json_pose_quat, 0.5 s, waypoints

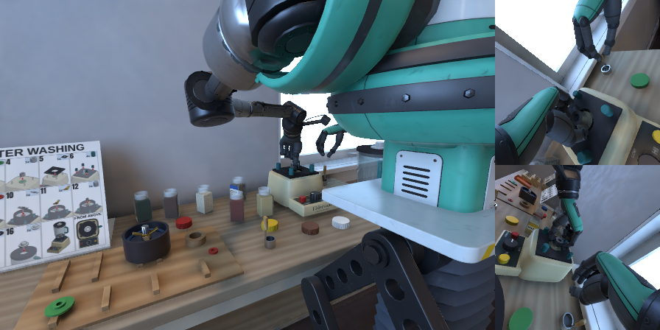R 539 -271 150, 12 24 -96, 42 87 26, 10, tips 15 35 124, 21 59 125, 4 60 125, -12 60 122, -27 62 109. L 523 -115 123, 0 1 -100, -87 49 0, 23, tips 15 -20 125, 15 -73 125, 6 -43 74, -10 -40 66, -21 -39 59. Base. Camera -214 372 343, 90 -36 -24, -38 -92 -3
{"right": {"position": [0.539, -0.271, 0.150], "rotation": [0.031, 0.223, 0.966, 0.130], "gripper": 0.010, "thumb": [0.015, 0.035, 0.124], "index": [0.021, 0.059, 0.125], "middle": [0.004, 0.060, 0.125], "ring": [-0.012, 0.060, 0.122], "little": [-0.027, 0.062, 0.109]}, "left": {"position": [0.523, -0.115, 0.123], "rotation": [0.003, -0.504, 0.864, 0.003], "gripper": 0.023, "thumb": [0.015, -0.020, 0.125], "index": [0.015, -0.073, 0.125], "middle": [0.006, -0.043, 0.074], "ring": [-0.010, -0.040, 0.066], "little": [-0.021, -0.039, 0.059]}, "base": [0.000, 0.000, 0.000]}

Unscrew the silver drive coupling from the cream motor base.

{"right": {"middle": [0.004, 0.059, 0.125], "little": [-0.027, 0.061, 0.109]}, "left": {"rotation": [0.003, -0.505, 0.863, 0.003], "gripper": 0.012, "thumb": [0.015, -0.025, 0.124], "index": [0.015, -0.062, 0.126], "little": [-0.021, -0.039, 0.060]}}
